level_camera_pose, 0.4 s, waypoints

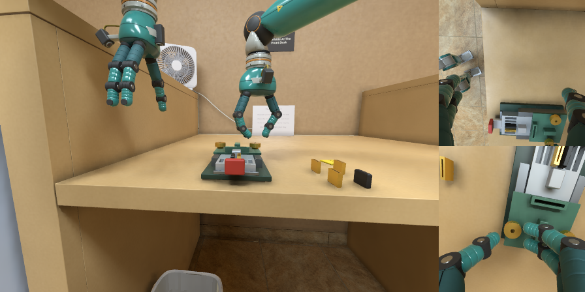R 92 26 445, 0 100 0, -99 0 -12, 30, tips 0 -24 145, 12 23 147, -12 23 147. L -143 -37 351, 0 100 0, 12 0 99, 126, tips 0 75 145, 12 -74 147, -12 -74 147. Head -18 8. Camera 964, 0 14 99, 100 0 0
R523507361500600500401500488030t500500500i500500500m500500500 L464491338500600500512500599126t500500500i500500500m500500500 E500500

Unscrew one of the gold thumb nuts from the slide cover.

R523510362500600500400500504030
